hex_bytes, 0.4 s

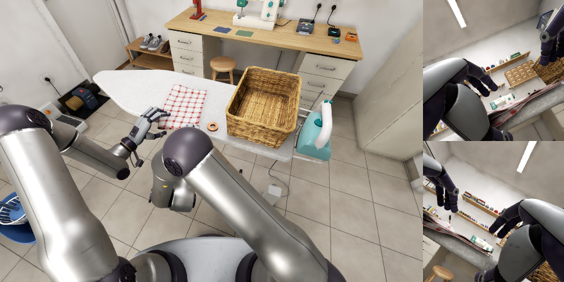R -88 544 436, 6 45 89, 5 -89 45, 69, tips 16 8 137, 26 94 138, 5 95 137, -16 95 134. L -201 545 509, 60 46 66, -21 88 -42, 73, tips 17 -7 137, 27 -96 138, 5 -96 138, -16 -97 134. Camera 1436, 0 79 61, 100 0 0

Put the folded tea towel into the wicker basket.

79381383F7CA7648185688008008008008008008008008008008008007FF8198238008008004E1800800800800800800800800800800800800
